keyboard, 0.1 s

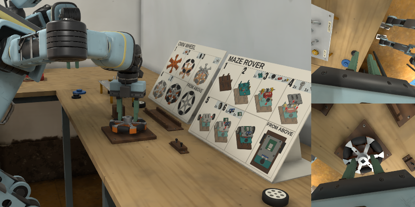R -86 368 1206, 0 100 0, 99 0 -16, 42. L -351 266 1612, 0 100 0, -87 0 -49, 26. Base. Camera 430, 0 26 97, 100 -2 0

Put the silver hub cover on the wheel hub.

R> d1 r5 x2 L> f2
